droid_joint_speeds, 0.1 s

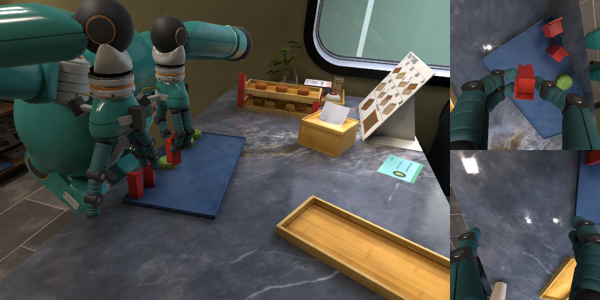R joints 117 121 -67 120 -67 97 120, 382 -419 187, 0 0 -100, 0 100 0, 126, tips 0 -75 146, 12 74 147, -12 74 147. L joints 135 10 -66 84 -83 99 -102, 350 -195 150, 0 -1 -100, -89 45 -1, 20, tips 0 19 145, 12 -18 146, -12 -18 146. Torso joints 277. Base. Camera 668 -775 472, -28 84 -46, 94 33 4

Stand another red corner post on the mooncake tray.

[0.00, 0.00, 0.00, 0.00, 0.00, 0.00, 0.00, 0.00, 0.000, 0.000, 0.000, 0.000, 0.000, 0.000, 0.000, 0.000, 0.000, -0.20, 0.70, 0.10, 0.89, 0.14, 0.05, 0.78, 0.96, 0.000, 0.000, 0.000, 0.000, 0.000, 0.000, 0.000, 0.000, 0.000, 0.000, 0.000, 0.000, 0.00]
